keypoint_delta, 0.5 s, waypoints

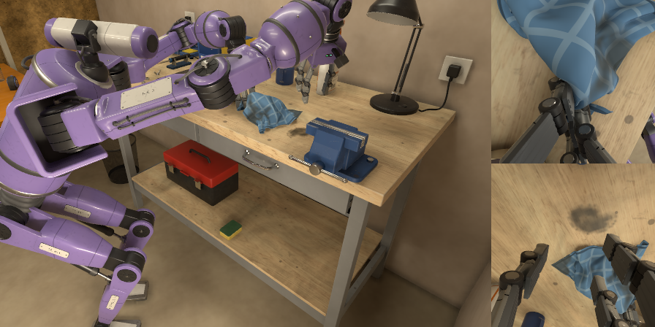R 200 347 925, -1 95 30, -98 5 -21, 59. L 3 459 1081, 18 97 -17, -14 -14 -98, 0. Camera 1397, 0 55 84, 100 0 0

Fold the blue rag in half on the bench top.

R441527531508509463496505472 L481504517531482472536485470
